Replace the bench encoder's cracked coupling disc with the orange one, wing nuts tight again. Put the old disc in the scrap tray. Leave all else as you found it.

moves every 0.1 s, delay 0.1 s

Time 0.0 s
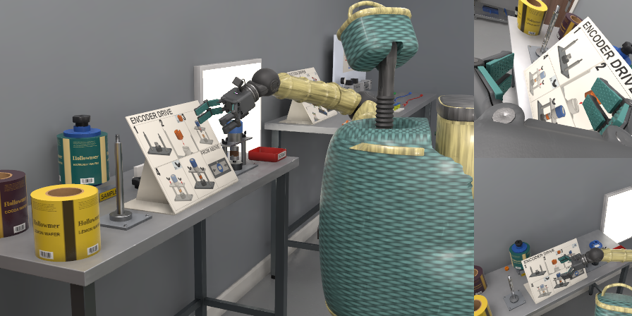C512 R480568712428546448437488577112e610571818

hold
R503500505500502500500
R507500514500505499500e506518502
R513499526500509498500e512531504
R517499538500513496500e516539504
R521498546500517496500
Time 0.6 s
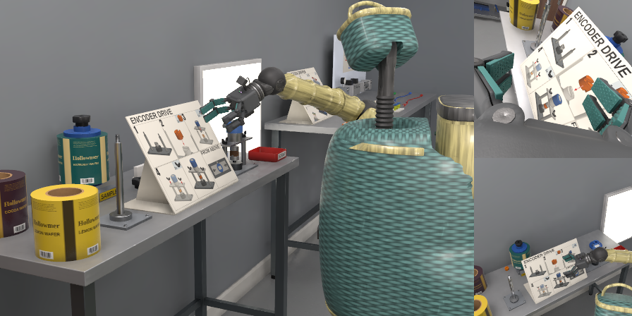C512 R486568726422549460450490586112e615584820

R524499552500519496500
R525498554500520495500
R525498555500520495500
R525498555499520495500
R525499555499521495500
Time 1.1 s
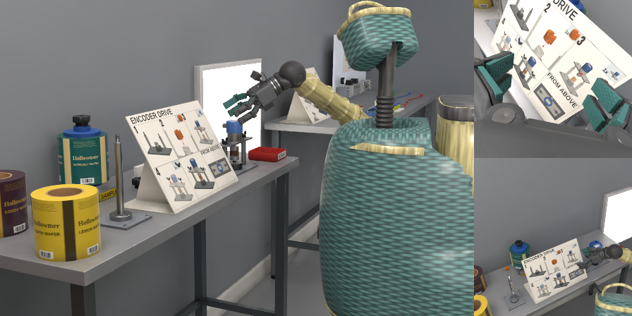C512 R498568753417554486480494598112e627604818

R525498555499521495500
R525498554499521495500
R526498554498521495500
R526498555498521496500
R525498553498520496500
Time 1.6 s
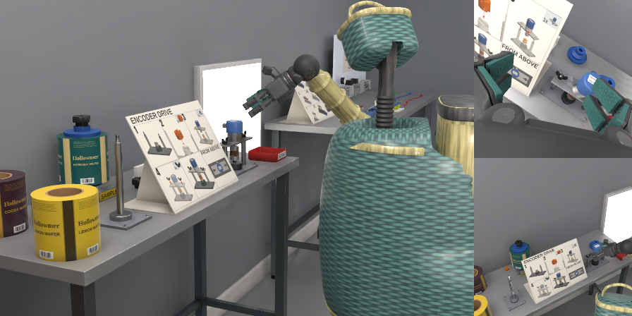C512 R512567783421560515517498599112e633616816

R523498548498519496500
R518498539499515497500e509500497
R513499529499512498500e510496497
R508499517500508498500e506495499
R503499506
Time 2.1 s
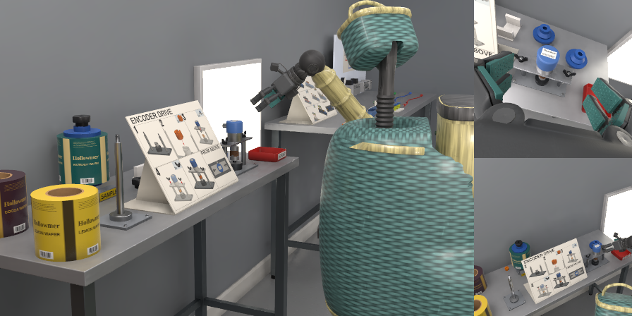C512 R520567803430564531541500591112e637618815

hold
R500499499500500500500
hold
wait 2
R499499499
R499499498
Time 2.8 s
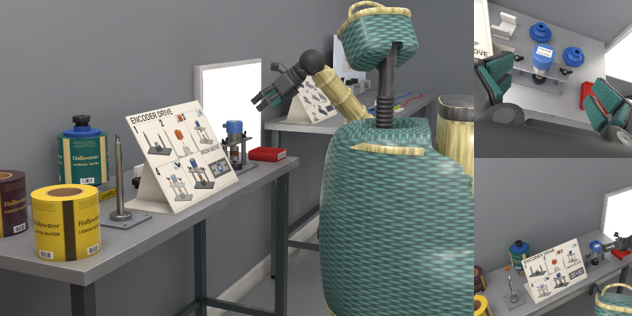C512 R520566803430564531541500591112e637617815

hold
hold
R500499500499501500460
R499501504494505499460
R499504510487510497460
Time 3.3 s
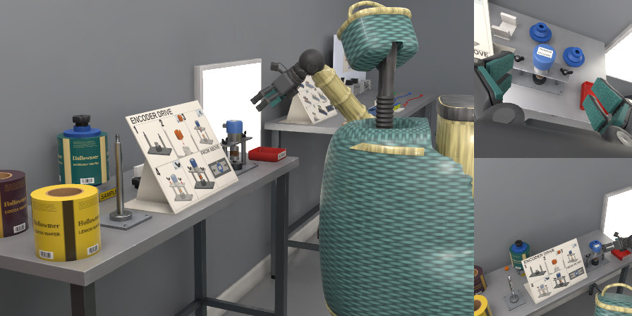C512 R520566803431565531543502590110e637616815

R498508517479517495460
R497510522473523493460
R497511525471529491460
R496513527470535489476
R492514526472538487500
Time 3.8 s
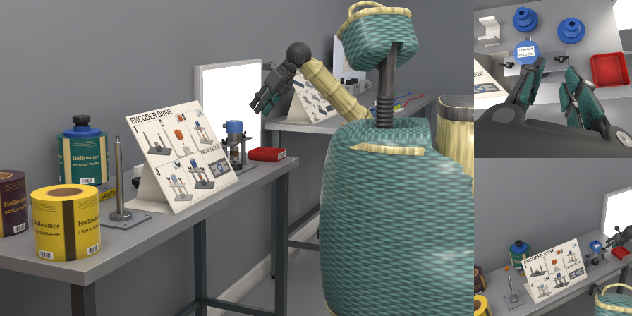C512 R519572814452585522577529558025e630605818

R489514521476537487500
R491510512485526490500
R494504504494514495500
R496501499498507497500
R496501499498506497500
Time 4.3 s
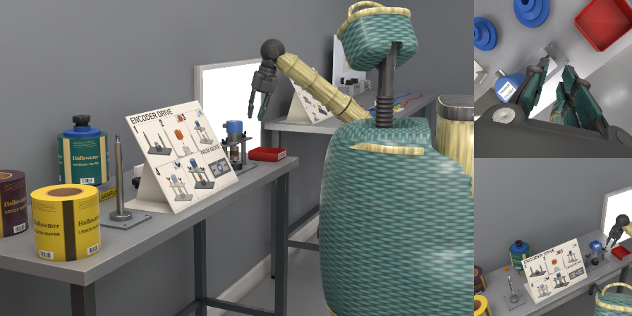C512 R515577823476597511597523506024e623595819

R495502499498506498500
R495502499498506498500
R495502499498506498500
R495502499498506497500
R496503500497506497500
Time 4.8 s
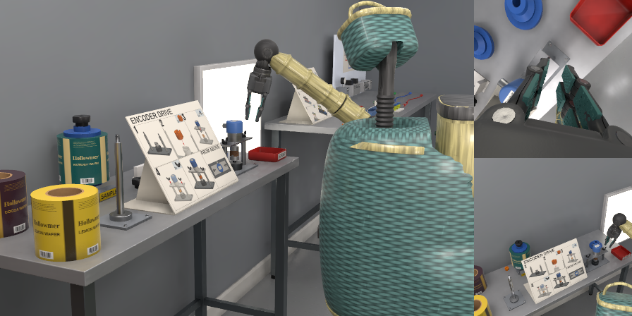C512 R512579823482598509598519493024e620592820

R496503500497506498500
R496503500498506498500
R496503501498506497500e498493499
R494505501497508496500e498489499
R488512501495514494500
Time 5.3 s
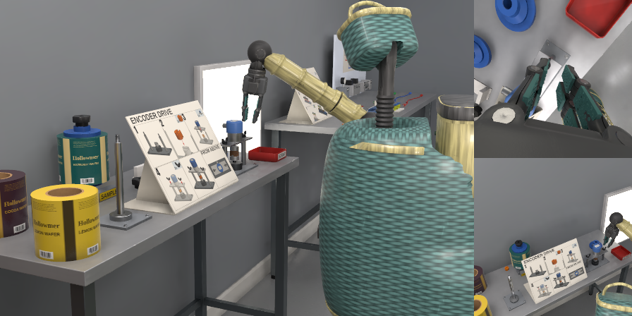C512 R509581823489599506597512480024e617588820

R483520501493520491500
R485521501495516492500
R493519500498508496500
R499513499
R500509499
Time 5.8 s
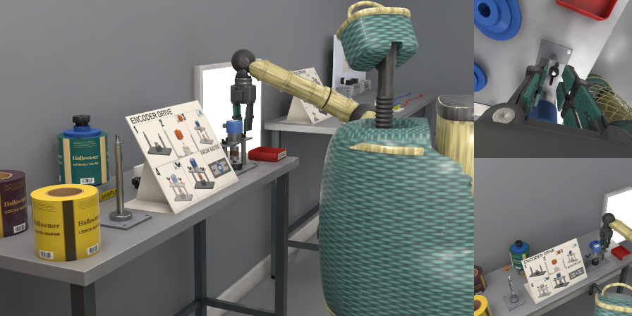C512 R504590824500600500591500458024e613583820

R500505500500500500500
hold
hold
hold
hold
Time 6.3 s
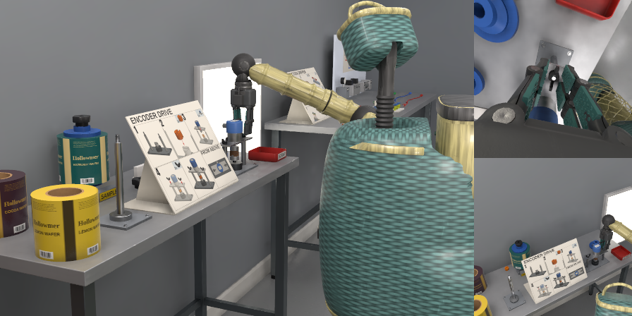C512 R504592824500600500591500458024e613584820

hold
R499498497
R499498496
R500499497
hold
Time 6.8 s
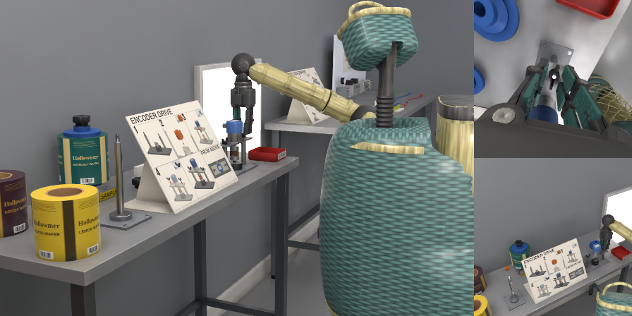C512 R504592823500600500591500458024e613583820

hold
hold
R501500500
R501500501500500500476
R501500501
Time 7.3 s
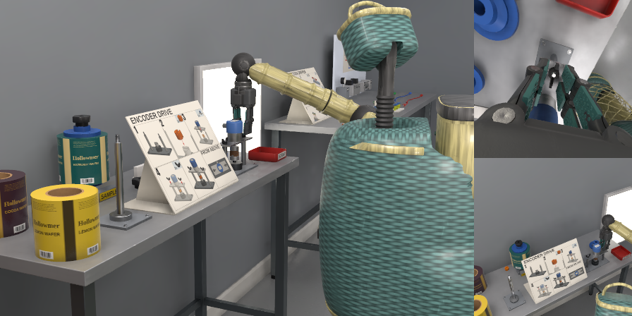C512 R504592823500600500591500458024e613584820

hold
hold
hold
hold
R500499500500479500500
R500499500500457501500
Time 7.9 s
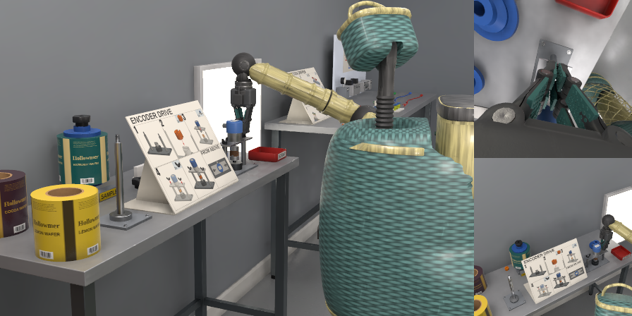C512 R504592823500600500592500462003e614584820

R500499500501448501500
R500499500501447501500
R500499500501448500500
R499499500501448500500
R499499500501447501500
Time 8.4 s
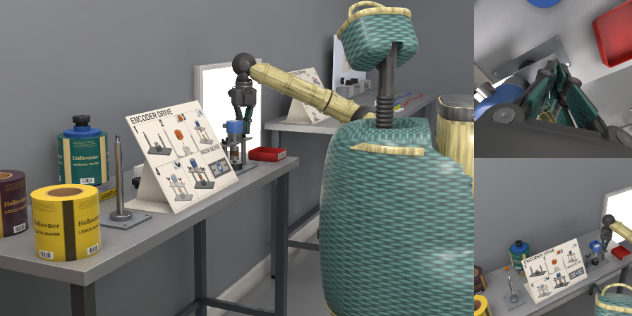C512 R504592823501600500585500553003e614584820

R499499500501447501500
R499499500501448501500
R499499500501448502500
R499499499501447502500
R498499499501447502500
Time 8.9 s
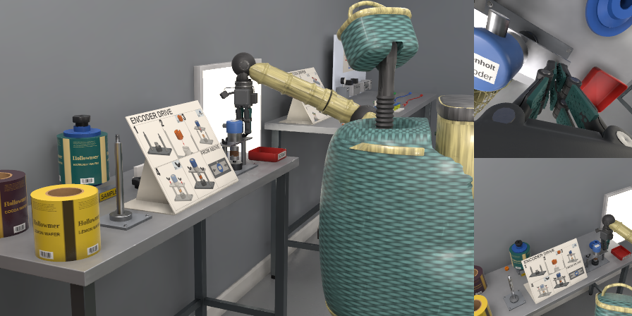C512 R505592824501600500503500600003e614584820

R498499499501448502500
R498499498500448502500
R499499498500447501500
R499499498500447501500
R499499498500448501500
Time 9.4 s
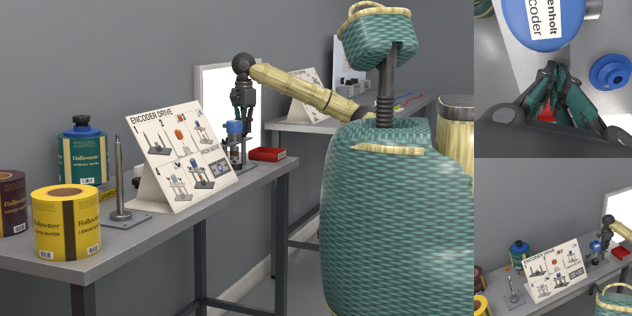C512 R504592824501600501418500558003e613583820

R499499497500448501500
R499499497500448501500
R499499497500448500500
R500499497500448500500
R500499497500448500500
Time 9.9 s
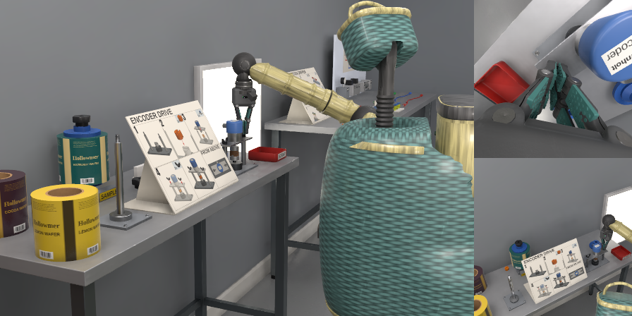C512 R504592824500600500407500464003e613583820

R500499497501448500500
R500499497501448500500
R501499498501450501500
R501499498500463501500
R501499498500480501500
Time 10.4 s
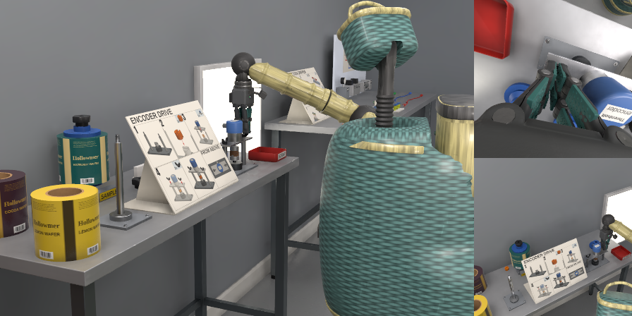C512 R504591824500600500479500402003e613583820

R501499498501490500500
R501499498501493500500
R502499498500495501500e502510501
R502499498500497501516e499515502
Re501511501
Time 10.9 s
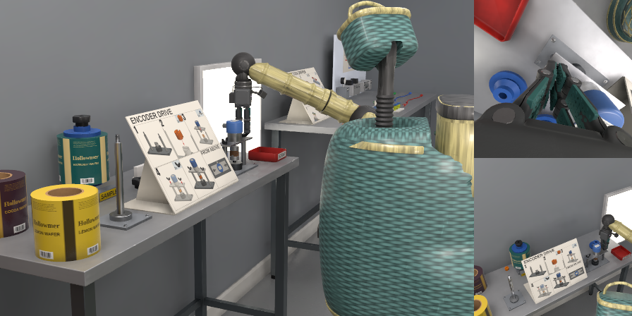C512 R504591824500600500492500400003e612585820

hold
hold
R500499499499506500503
R500494500499521500500
R500489500500535500500e501492499
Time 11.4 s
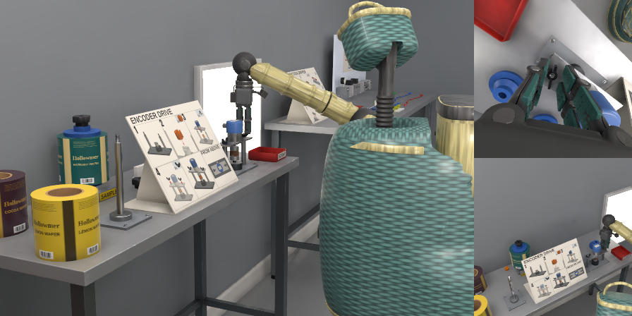C512 R504591823500600500485500401025e612585820

R500489500500543499500e502488498
R500494500499549500500
R500499500499551500500
R500500500500551500500
R501500501500551500500
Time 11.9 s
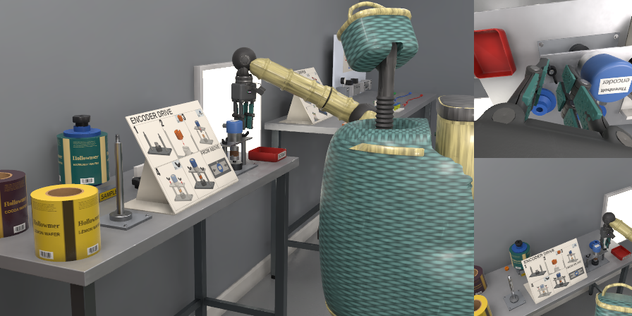C512 R504587823500600500410500456025e613582820

R501501501499552500500
R500501501499552500500
R500500499499551499500
R500498498499551499500
R499498497500551500500
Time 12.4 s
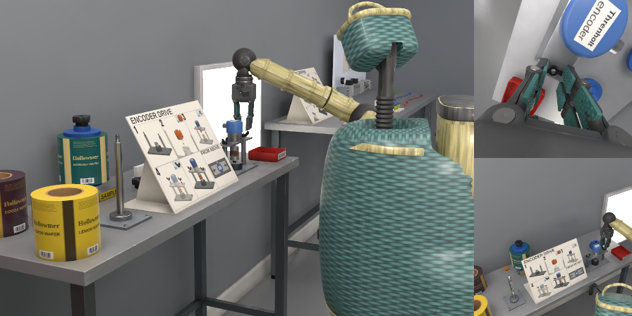C512 R505588824500600499413500550025e613581819

R499498497500551500500
R500498497500552500500
R500499498500552500500
R500500498500551499500
R500500499499551499500
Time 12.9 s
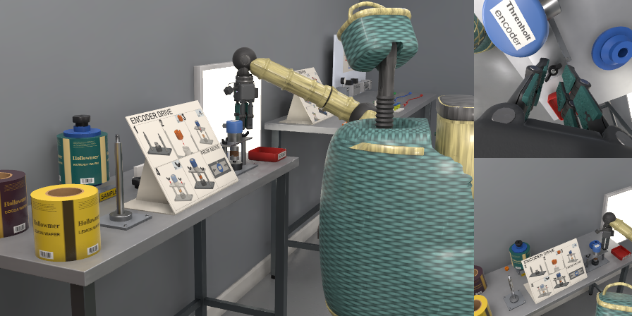C512 R504587824500600500492500600025e613581819

R500499499499552500500
R500500499500552500500
R500500500500551500500
R500500500500551500500
R500501500499552500500
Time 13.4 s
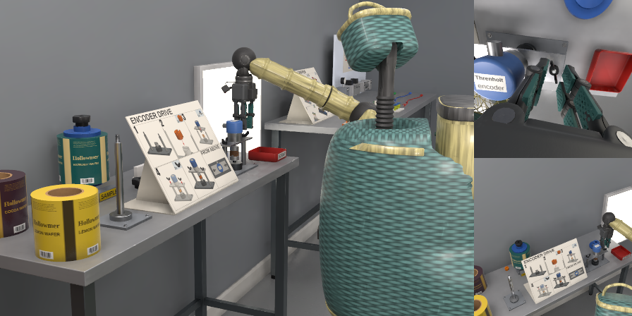C512 R504587823500600500572500570025e613581819

R500501500499552500500
R500500501500551500500
R500499500500551500500
R500499499499551500500e498503501
R500499498499551499500
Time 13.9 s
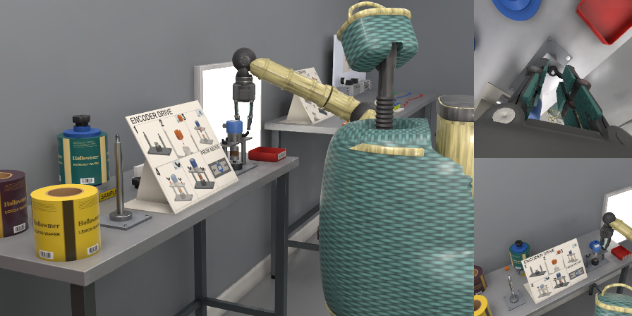C512 R504587824499600500598501479025e613581819

R500500498500552499500
R500498498500552500500
R500498498500550500500
R499500498500541500500
R499501498500530500500
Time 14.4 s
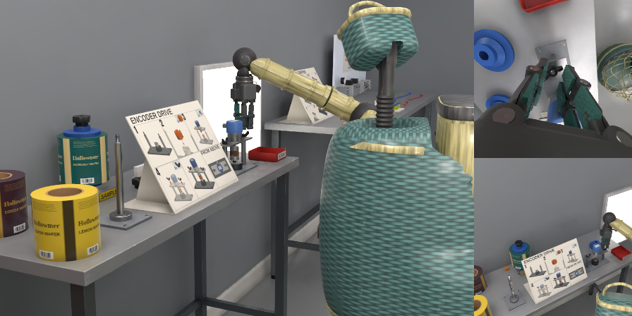C512 R504587824500600500535501406025e613581819

R500506498499517500500
R500512498500506500475
R500511499
hold
R501501500
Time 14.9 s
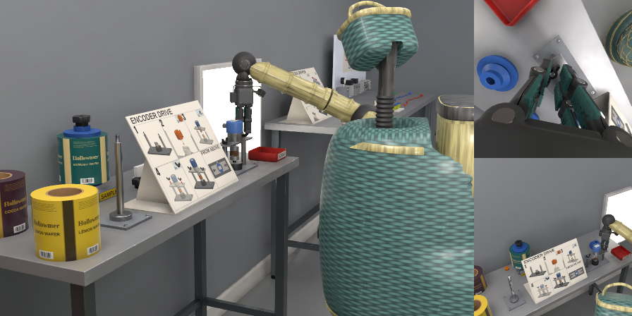C512 R504591824499600501520501402003e614583820

hold
hold
R501501499500478499500
R501501499500456499500
R501501499500449500500
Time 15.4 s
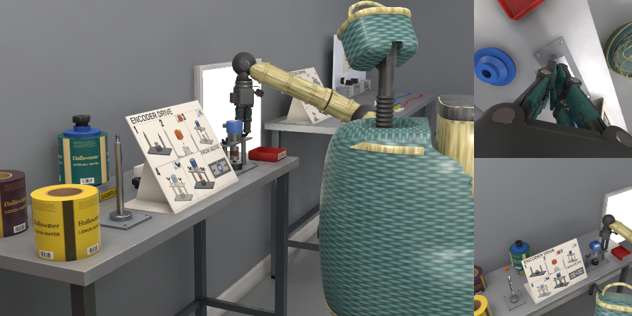C512 R504591824499600500557501418003e614583820

R501501499500448500500
R501501499501447500500
R501501499501447500500
R501501499501448499500
R501501499501448499500
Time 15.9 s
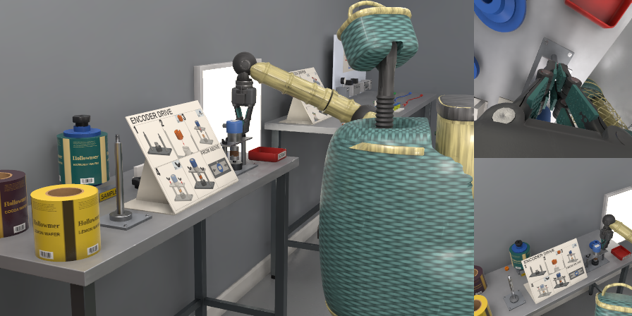C512 R504591824500600499600500501003e614583820

R501500499501448500500
R500500499501448500500
R500500499502447501500
R500500499502447501500
R500500499501448501500
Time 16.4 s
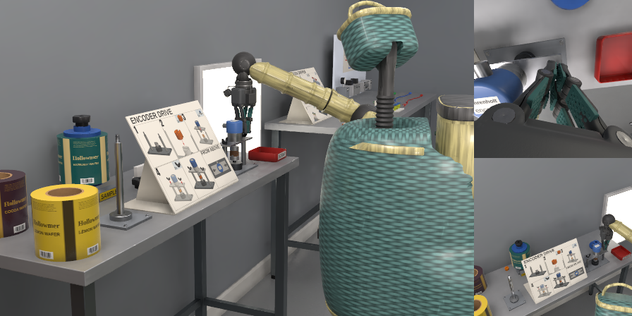C512 R504591824500600500562500578003e614583820

R500500499501448501500
R500500499501449501500
R500500499501449501500
R500500499500448502500
R500500499500448501500
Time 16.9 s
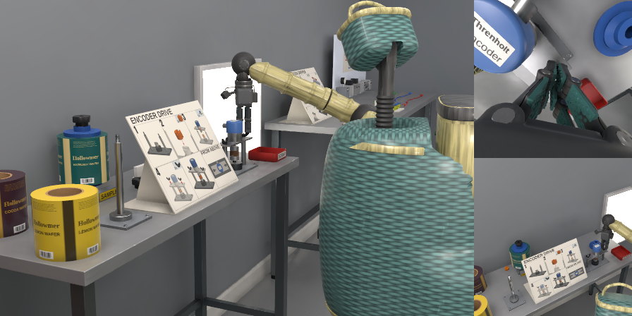C512 R504591824501600500461500592003e614583820

R500500498500448501500
R500500498500448501500
R500500498500449501500
R500500498500449501500
R500500498500448500500
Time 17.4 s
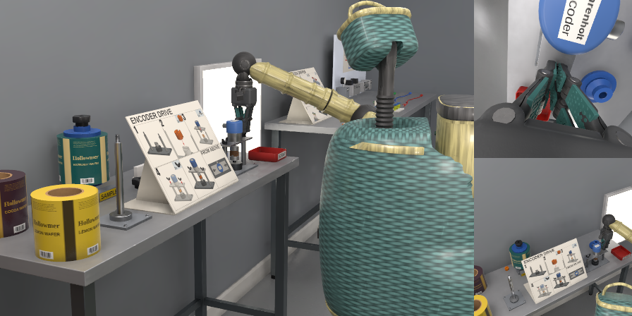C512 R504591824499600501402499520003e614583820

R500500498500448500500
R500500498500449500500
R500500497500449500500
R501500497501448500500
R501500498501448500500
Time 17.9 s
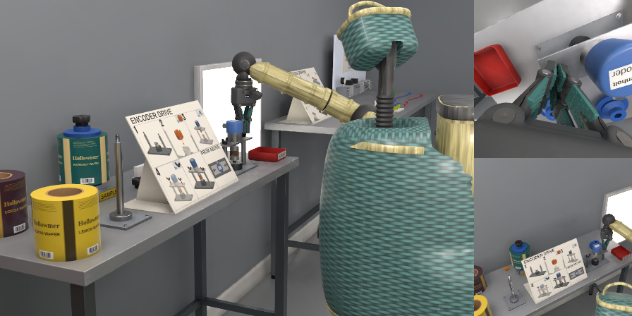C512 R504591824500600500422500437003e614583820

R501500498501448500500
R501500498501453501500
R501500498501469501500
R501500498500484501500
R501500498500491501500
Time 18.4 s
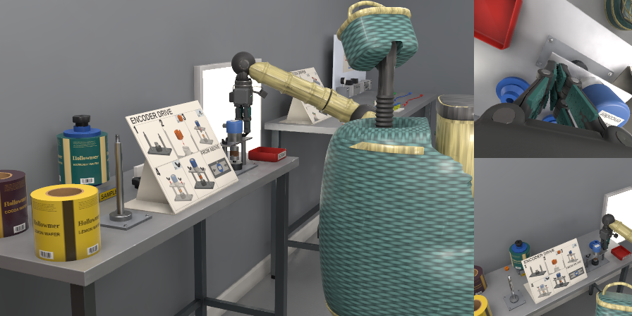C512 R504591824500600500482500402003e613582820

R501500498500493501500
R501500498500493500500e501509501
R502500498500494501516e498514502
R502500498500496501500
hold
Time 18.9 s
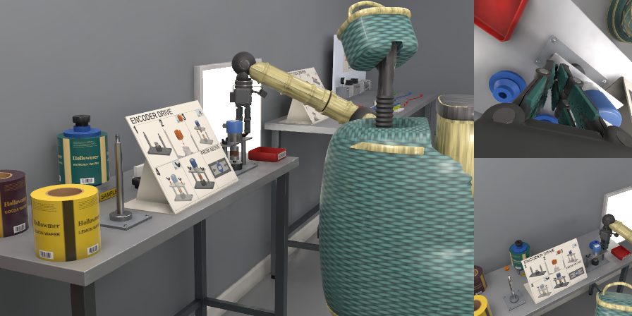C512 R505591824500600500492500400023e613586820

R500499499500500500500
R499499499500501500506
R499495499500514500500
R500490499500530500500e500493499
R500487499500539499500e500490499
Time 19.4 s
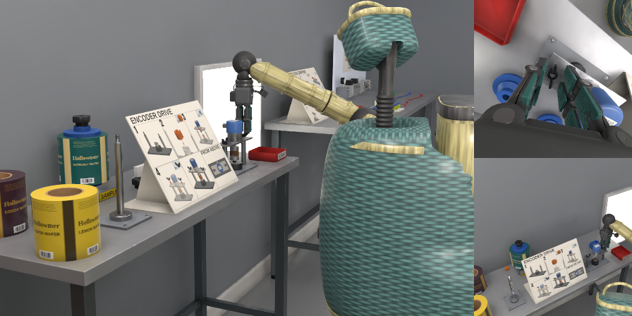C512 R504588824500600500464500407028e613584820

R500491499499545500500e501493499
R500497499499548500500
R500500500500550500500
R500500500500551499500
R500500500499551500500
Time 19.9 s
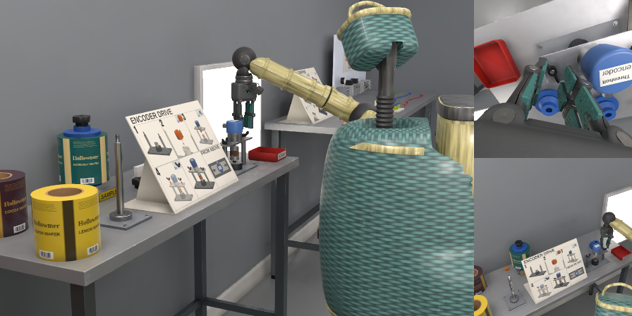C512 R504587823500600500407500464028e613581820

R500500500499551500500
R501501500499551500500
R500500500500551500500
R500499499500551500500
R500499498499551500500
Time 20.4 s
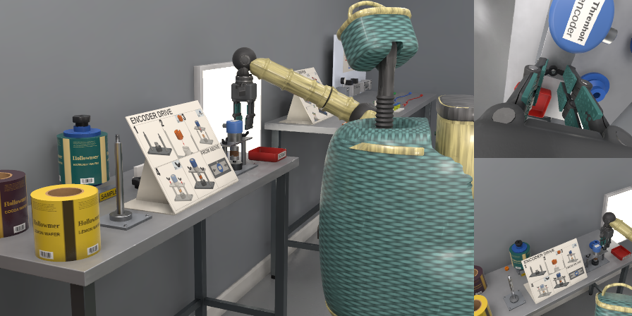C512 R504587824500600500423500564028e613581819

R500499498499550500500
R499498498500550499500
R499498498500551499500
R500499498500551500500
R500500498500551500500
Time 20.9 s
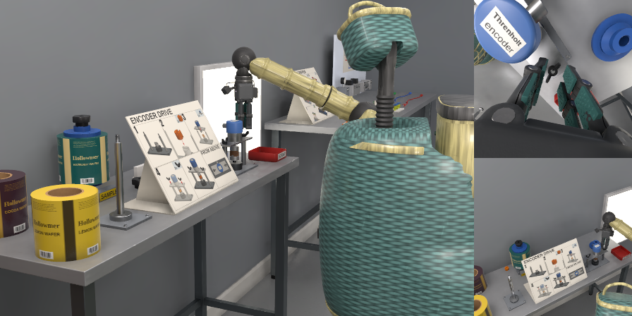C512 R504587824500600500499500600028e613580819

R500500498499551500500
R500499499499551500500
R500499500500551500500
R500500500500551500500
R500500499499551500500
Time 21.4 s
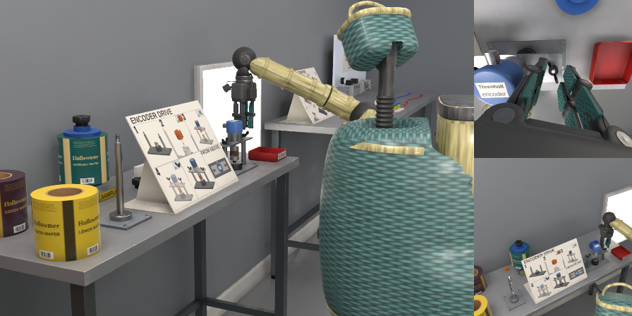C512 R504587824499600500587500550028e613580819

R500500499499551499500
R500500500500551499500
R500500500500550500500
R500500499500550500500
R500499499499551500500
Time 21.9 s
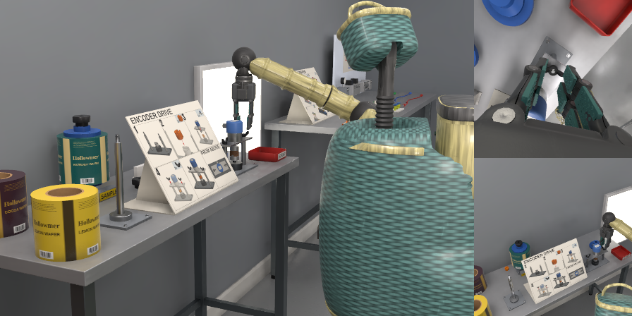C512 R504587823500600500591500458028e614580819

R500499500499551500500
R500500500500551500500e498504501
R500500499500547499500
R500501499499536499500
R500503498500523500500
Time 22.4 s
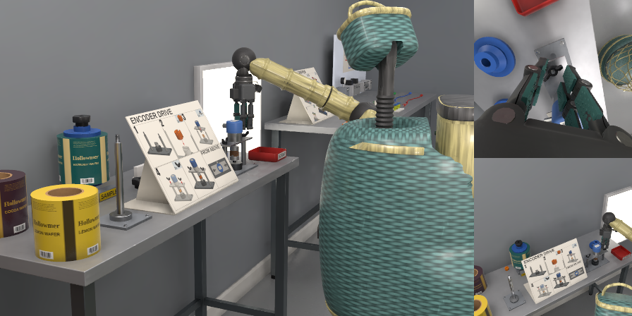C512 R504587824500600500535500406028e613581819

R500509498500510500500
R500512499500502500472
R500507499500500500500
hold
hold
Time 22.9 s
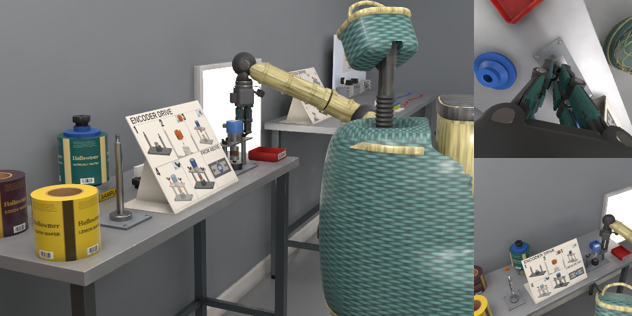C512 R504591824500600500526500404004e614583820

hold
hold
hold
hold
hold
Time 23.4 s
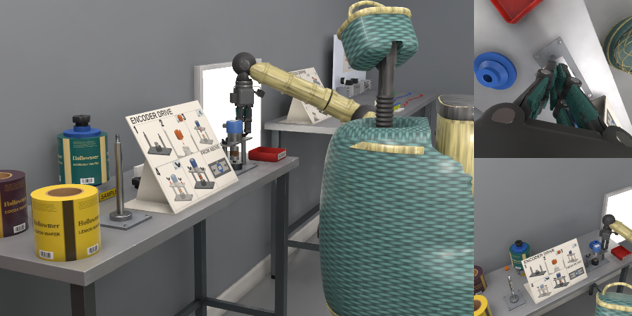C512 R504591824500600500526500404003e614583820

hold
hold
hold
R500498499500478500500
R500498499501457500500
R500498499501449501500
